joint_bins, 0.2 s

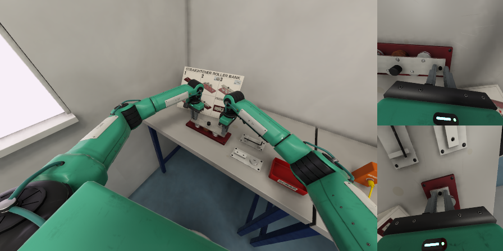R joints 70 5 -67 66 -117 100 165, 681 26 58, 0 1 -100, -94 35 1, 18. L joints 73 29 -70 66 -109 95 -168, 739 234 56, 0 0 -100, 38 92 0, 18. Torso joints 641. Base. Camera 135 32 577, 68 27 -68, 37 -93 0

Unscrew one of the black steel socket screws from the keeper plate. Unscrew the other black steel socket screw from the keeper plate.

128 128 128 127 128 127 127 41 128 128 128 128 128 128 128 42 128 128 128 128
